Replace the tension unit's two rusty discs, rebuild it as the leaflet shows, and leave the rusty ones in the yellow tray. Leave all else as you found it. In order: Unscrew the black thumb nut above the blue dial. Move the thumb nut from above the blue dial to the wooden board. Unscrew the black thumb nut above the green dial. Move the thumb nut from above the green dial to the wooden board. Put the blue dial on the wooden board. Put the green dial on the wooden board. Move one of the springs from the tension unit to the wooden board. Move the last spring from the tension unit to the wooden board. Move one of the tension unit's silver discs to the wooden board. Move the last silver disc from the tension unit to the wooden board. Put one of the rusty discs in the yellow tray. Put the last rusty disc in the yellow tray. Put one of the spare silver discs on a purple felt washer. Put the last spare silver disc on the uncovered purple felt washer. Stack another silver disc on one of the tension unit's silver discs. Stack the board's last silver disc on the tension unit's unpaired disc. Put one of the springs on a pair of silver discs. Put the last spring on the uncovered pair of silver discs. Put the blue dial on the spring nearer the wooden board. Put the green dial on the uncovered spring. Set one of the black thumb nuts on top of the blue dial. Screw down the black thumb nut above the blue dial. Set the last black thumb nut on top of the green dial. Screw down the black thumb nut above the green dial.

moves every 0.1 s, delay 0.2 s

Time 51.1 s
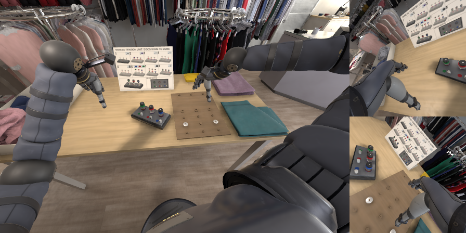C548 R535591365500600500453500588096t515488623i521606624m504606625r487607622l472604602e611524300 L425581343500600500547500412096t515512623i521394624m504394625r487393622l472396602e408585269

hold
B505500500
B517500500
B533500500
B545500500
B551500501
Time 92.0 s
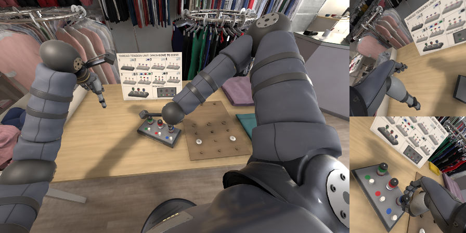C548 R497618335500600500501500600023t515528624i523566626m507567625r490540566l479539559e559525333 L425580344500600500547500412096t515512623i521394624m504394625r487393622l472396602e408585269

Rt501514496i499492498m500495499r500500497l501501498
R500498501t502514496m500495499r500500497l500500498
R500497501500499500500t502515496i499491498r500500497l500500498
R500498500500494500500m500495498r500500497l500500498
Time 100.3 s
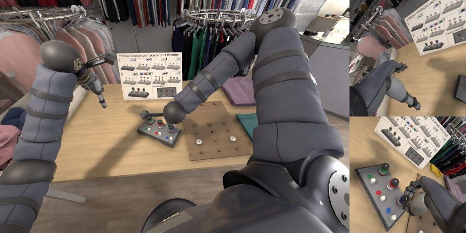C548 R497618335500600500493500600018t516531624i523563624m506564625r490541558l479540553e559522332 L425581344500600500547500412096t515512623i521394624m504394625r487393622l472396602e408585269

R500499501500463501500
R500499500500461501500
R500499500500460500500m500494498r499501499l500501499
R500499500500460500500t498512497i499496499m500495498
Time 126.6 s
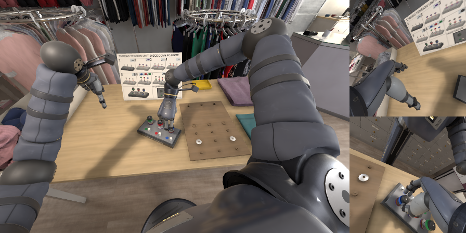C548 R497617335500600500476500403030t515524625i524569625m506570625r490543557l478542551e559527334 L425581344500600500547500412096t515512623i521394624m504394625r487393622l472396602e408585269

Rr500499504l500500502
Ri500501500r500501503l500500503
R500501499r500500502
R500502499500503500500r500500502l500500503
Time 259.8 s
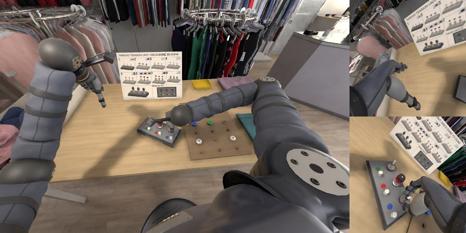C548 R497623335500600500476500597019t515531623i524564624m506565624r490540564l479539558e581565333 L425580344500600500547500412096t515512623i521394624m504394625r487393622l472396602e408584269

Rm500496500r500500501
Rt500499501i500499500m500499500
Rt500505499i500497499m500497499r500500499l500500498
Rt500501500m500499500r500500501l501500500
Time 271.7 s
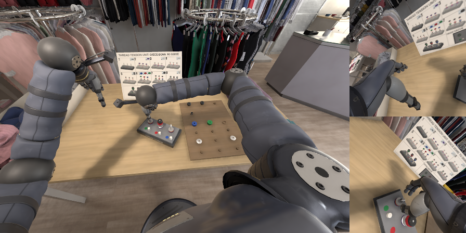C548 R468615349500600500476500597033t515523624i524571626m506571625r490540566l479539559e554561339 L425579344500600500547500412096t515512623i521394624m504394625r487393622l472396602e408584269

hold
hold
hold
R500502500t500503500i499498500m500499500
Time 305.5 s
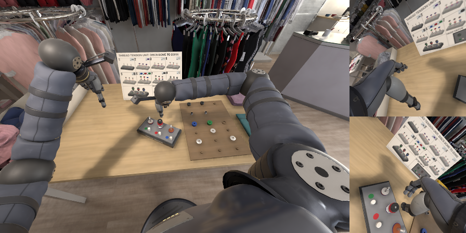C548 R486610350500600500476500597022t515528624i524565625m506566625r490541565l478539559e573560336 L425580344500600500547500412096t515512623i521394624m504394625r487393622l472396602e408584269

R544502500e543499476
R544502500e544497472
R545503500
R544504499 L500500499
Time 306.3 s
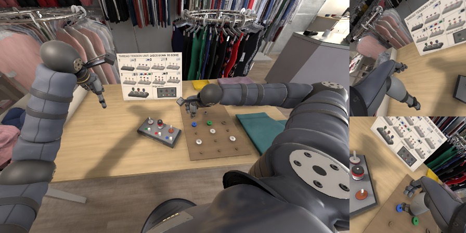C548 R524613351500600500476500597022t515528624i524565625m506566625r490540566l478540559e610558312 L425581344500600500547500412096t515512623i521394624m504394625r487393622l472396602e407585269

R543507494
R543509493
R542509491e518494453
R542510490
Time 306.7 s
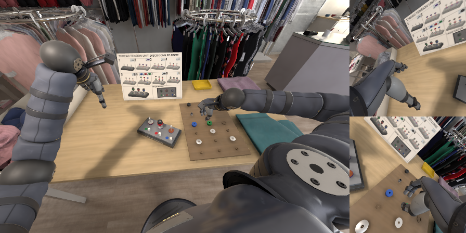C548 R543616348500600500476500597022t515528624i524565625m506566625r490540566l478540559e623556293 L425581343500600500547500412096t515512623i521394624m504394625r487393622l472396602e407585269

R541510491
R539509491
R535509492
R527512494
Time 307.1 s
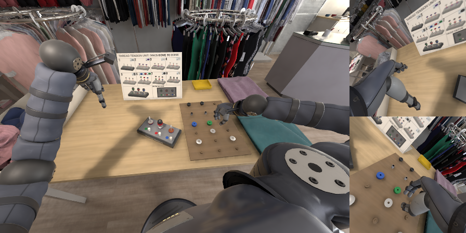C548 R562620345500600500476500597022t515528624i524565625m506566625r490540566l478540559e630552272 L425580343500600500547500412096t515512623i521394624m504394625r487393622l472396602e407585269

R520515495
R513516496e501502493
R507516497
R503512498
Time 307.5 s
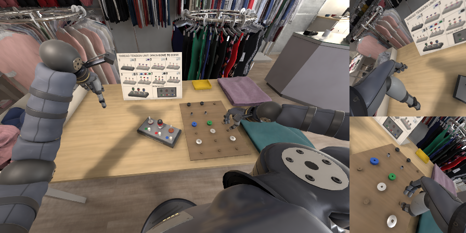C548 R575626342500600500476500597022t515528624i524565625m506566625r490540566l478540559e631548262 L425580344500600500547500412096t515512623i521394624m504394625r487393622l472396602e407585269

R501508498
R499504499
R499501500
hold
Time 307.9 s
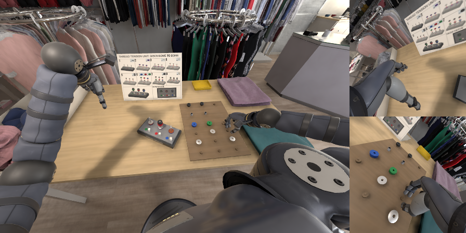C548 R577632340500600500476500597022t515528624i524565625m506566625r490540566l478540559e631550262 L425581343500600500547500412096t515512623i521394624m504394625r487393622l472396602e407586269

hold
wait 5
R500497500i500501500
R499494501t500498500i500502500m500502500
R499489501
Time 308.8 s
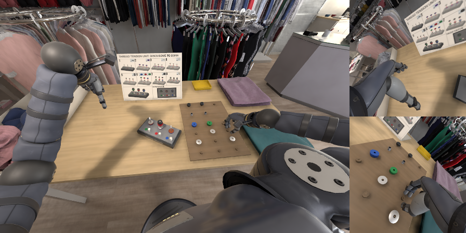C548 R576632340500600500476500597022t515528624i524565625m506566625r490540566l478540559e631550262 L425581343500600500547500412096t515512623i521394624m504394625r487393622l472396602e407585269

R497484501t500498500i500502500m500502500
R490481502
R482480504
R472484507
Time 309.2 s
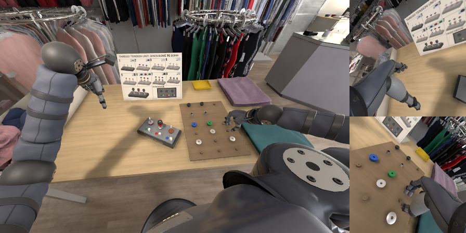C548 R575627341500600500476500597027t515526624i524567625m506568625r490540566l478540559e631549261 L425581343500600500547500412096t515512623i521394624m504394625r487393622l472396602e407585269

R463489510
R459491510e494514540
R459490508
R458489507
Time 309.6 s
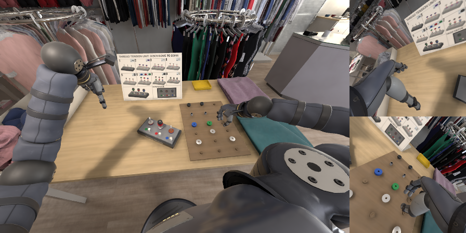C548 R562620344500600500476500597027t515526624i524568625m506568625r490540566l478540559e630551270 L425581343500600500547500412096t515512623i521394624m504394625r487393622l472396602e407585269

R457489507
R457492508
R457493509
R457492508
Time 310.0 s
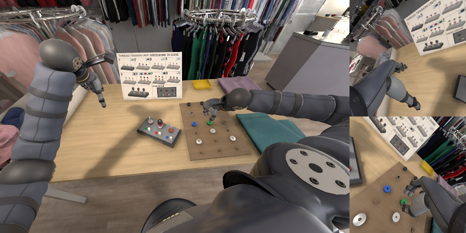C548 R543614348500600500476500597027t515526624i524568625m506568625r490540566l478540559e625555290 L425580343500600500547500412096t515512623i521394624m504394625r487393622l472396602e407585269

R457492505t500499500i500501500m500501500e468503544
R457493503e466501541
R458495502t500498500i500502500m500502500
R458496501
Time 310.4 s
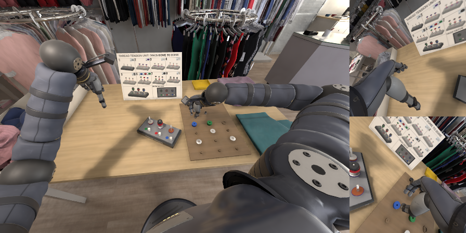C548 R524612351500600500476500597028t515525624i524568625m506569625r490540566l478540559e612558310 L425580343500600500547500412096t515512623i521394624m504394625r487393622l472396602e407585269

R457496500t500498500i500502500m500502500
R457497499t500498500
R457498498t500498500i500502500m500502500
R459499498
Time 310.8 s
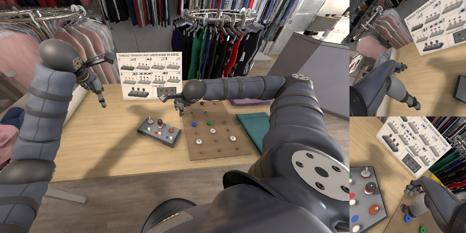C548 R505609351500600500476500597032t515523624i524571625m506571625r490540566l478540559e595559325 L425580343500600500547500412096t515512623i521394624m504394625r487393622l472396602e407585269

R460498499t500498500i500502500m500502500
R461497498e459498514
R462497497t500498500i500502500m500502500e459497511
R465499498m500501500e463499508
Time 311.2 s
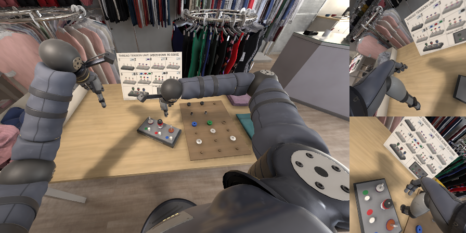C548 R487609350500600500476500597036t515521624i524573625m506573625r490540566l478540559e576560335 L425580343500600500547500412096t515512623i521394624m504394625r487393622l472396602e408585269

R470502498
R477506499
R484510498
R490514498
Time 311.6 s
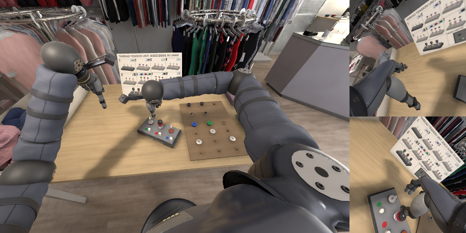C548 R472610350500600500476500597039t515520624i524574625m506574626r490540566l478540559e560561339 L425581343500600500547500412096t515512623i521394624m504394625r487393622l472396602e408585269

R494515500
R497516500
R500516500
R501516500
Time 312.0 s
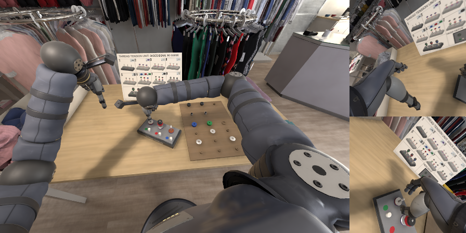C548 R468616349500600500476500597039t515520624i524574625m506574626r490540566l478540559e554564339 L425581343500600500547500412096t515512623i521394624m504394625r487393622l472396602e407585269

R501515500
R500512500
R499508500
Re499497501
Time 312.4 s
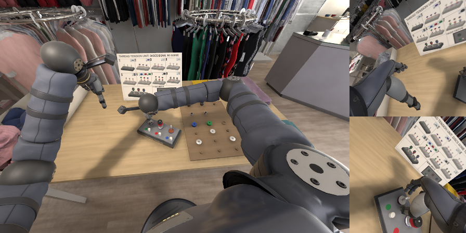C548 R468623349500600500476500597039t515520624i524574625m506574626r490540566l478540559e554568339 L425581343500600500547500412096t515512623i521394624m504394625r487393622l472396602e407585269

hold
hold
hold
hold
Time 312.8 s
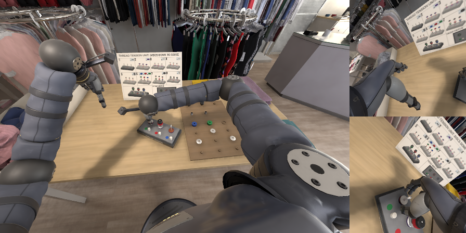C548 R468623349500600500476500597039t515520624i524574625m506574626r490540566l478540559e554567339 L425580343500600500547500412096t515512623i521394624m504394625r487393622l472396602e408585269

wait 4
R501502500t500501500m500499500
R501503499t500502500i500498500m500498500
R500505499t501504499i499499500m500498499r500500499
R499506498t500502500i500498500m500498500r500501500
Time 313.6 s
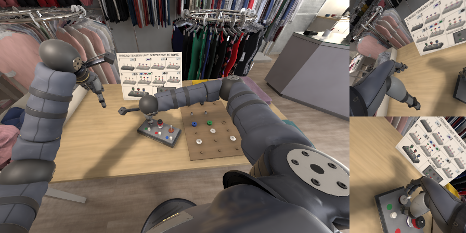C548 R468624349500600500476500597038t515520624i524574625m506573626r490540566l478540559e554567339 L425580343500600500547500412096t515512623i521394624m504394625r487393622l472396602e408585269

R500505499t500502500i500499500m500498500
R500503500t500504500i500498500m500498500r500501498l501500498
Rt500501500i499500500m500499500r499500500l501499501
R500500499t500499500i500499500r500499501
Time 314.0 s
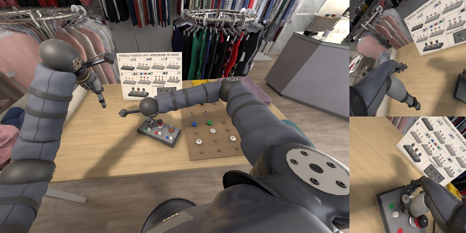C548 R468626349500600500476500597033t515523624i524572625m506571625r490541566l478540559e554568339 L425580343500600500547500412096t515512623i521394624m504394625r487393622l472396602e408585269

Rm500501500
hold
hold
hold
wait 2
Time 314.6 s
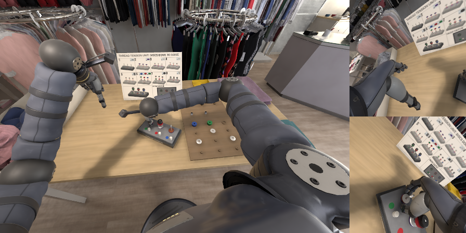C548 R468626349500600500476500597033t515523624i524571625m506571625r490540566l479539560e554569339 L425580343500600500547500412096t515512623i521394624m504394625r487393622l472396602e408585269

hold
R500500501t500502500i500498500m500497500
R500499502i499500500m500499500l500501499
Rt501506499i499498500m500497499r500500498l500500498
Rt500504500i500496500m500495500r500501500l500501500
Rl500500501
Rt500502501i501496501r500500501
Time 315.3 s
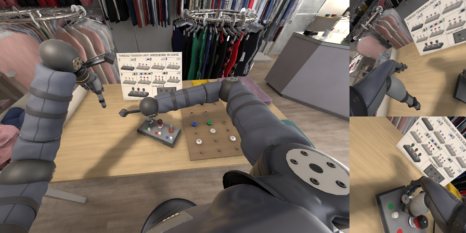C548 R468626349500600500476500597027t515527624i523569625m506568625r490540565l479539559e554568339 L425580343500600500547500412096t515512623i521394624m504394625r487393622l472396602e408585269

Rt500499500i500501500m500500499
Rt500503499i500500499m500499499r500500498l500500498
Rr500500497
Rt500504499i500498500m500497500l500500497
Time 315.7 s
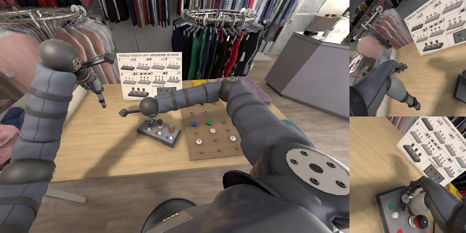C548 R468626349500600500476500597024t515528624i524567625m506565625r491540566l479539560e554568339 L425580343500600500547500412096t515512623i521394624m504394625r487393622l472396602e408585269

Rr500500497
Rt500503500l500501498
Rr499501498
Rt500504499i499498499r499501498l500501498
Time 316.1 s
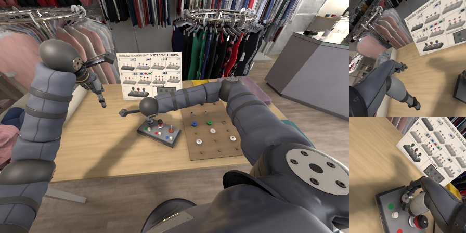C548 R468626349500600500476500597022t515529624i524566625m506565625r491540562l479539556e554568339 L425580343500600500547500412096t515512623i521394624m504394625r487393622l472396602e408585269

Rt500505499i499497499m500497499
hold
hold
R500498500r500501499
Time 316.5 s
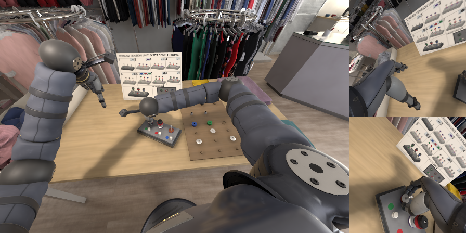C548 R468626349500600500476500597021t515529624i523566625m506564625r490541560l478540554e554568339 L425580343500600500547500412096t515512623i521394624m504394625r487393622l472396602e408585269

R500495500l501500499
R500493500t500506499
R500492500r500500499
R499492500
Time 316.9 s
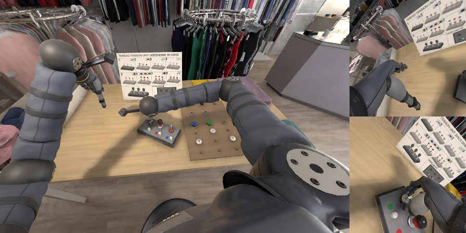C548 R468625349500600500476500597021t515529624i523566625m506564625r490542559l478540554e554568339 L425580343500600500547500412096t515512623i521394624m504394625r487393622l472396602e408585269

R499492500m500497499
R499492499
R499492499
R499492499t501507499r500501499l500501499
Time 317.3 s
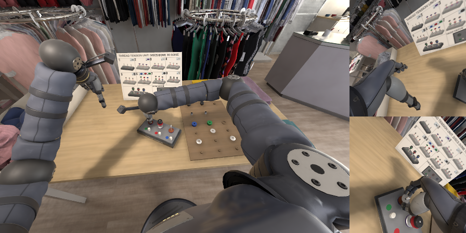C548 R468621349500600500476500597021t514529624i523565625m507564625r490542559l479540553e554567339 L425580343500600500547500412096t515512623i521394624m504394625r487393622l472396602e407585269

R499491499m500496499
R500491500t502507498
R500491500
R500492501
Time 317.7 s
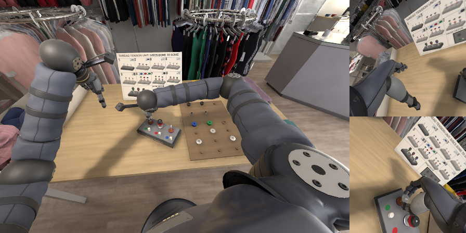C548 R468618349500600500476500597021t514529625i523565625m507564625r490542558l478541552e554565339 L425580343500600500547500412096t515512623i521394624m504394625r487393622l472396602e407585269

R500494501
hold
hold
hold
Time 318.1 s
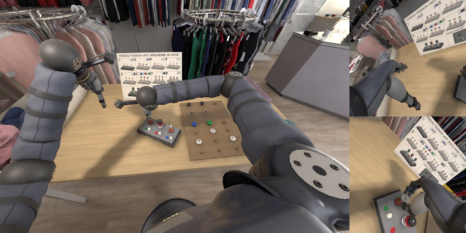C548 R468615349500600500476500597021t516529624i523566625m507564625r490542558l478541552e554564339 L425580343500600500547500412096t515512623i521394624m504394625r487393622l472396602e408585269

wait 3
Rt499506499i500497500r500500499
hold
R501498500
R501496500
R502493501
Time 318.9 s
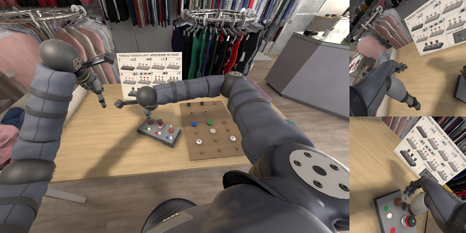C548 R468615349500600500476500597021t515529624i524566625m507564625r490542557l478541552e554564339 L425580343500600500547500412096t515512623i521394624m504394625r487393622l472396602e408585269

R506490501t501505498i500498499
R514490501t501505499m499497499r500500501
R523494500l500499501e523492498
R532499501t500506499
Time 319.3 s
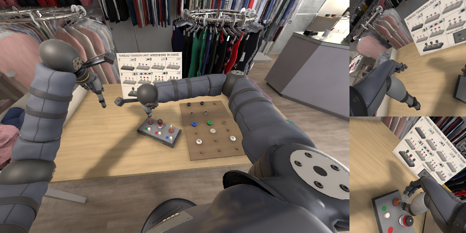C548 R469612350500600500476500597021t515529624i524565625m507564625r490542557l478541552e556562339 L425580343500600500547500412096t515512623i521394624m504394625r487393622l472396602e408585269

R539500502t500507499i500497500m500496499
R543501501r500500499l501500499
R544501501t501507498i499495499
R544500502t501505499i499496499m500497499e545496481
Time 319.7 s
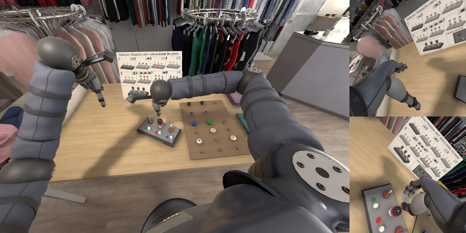C548 R482609350500600500476500597020t515529624i524566625m506563625r490542558l478540553e569559337 L425579343500600500547500412096t515512623i521394624m504394625r487393622l472396602e408584269

R543499502t500504499i499497499m500498499r500500501l500500501e545494478
R543500501t500503499i500498499m500499499r500500502l500500502
R543502499t500503499r500499503l500500503
R542501499t500503499r500499503
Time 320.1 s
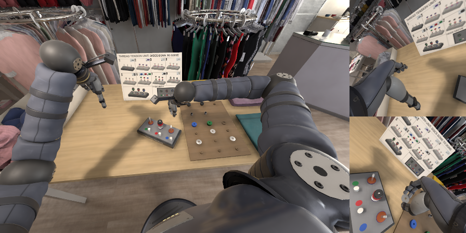C548 R502612351500600500476500597020t515529625i524565625m506562625r490542558l479541552e590560329 L425581344500600500547500412096t515512623i521394624m504394625r487393622l472396602e407585269

R542503498t501507499i499497500m500498500
R541505497t501508498m500497499r500500499l500500499
R541506497i499496499r500501498
R541507496t500506499l500500498
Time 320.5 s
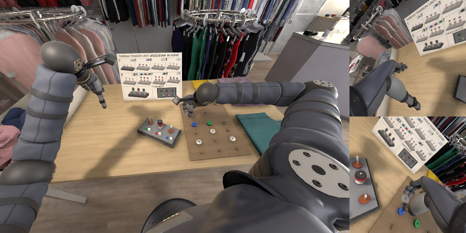C548 R521612351500600500476500597020t515529624i524565625m506563625r490541561l478541555e608559315 L425581343500600500547500412096t515512623i521394624m504394625r487393622l472396602e407585269

R541509494t500504499i500497499m500498499
R542509494i500497499l501500500
R542508494e521494455
R542508494t501506499e517495455
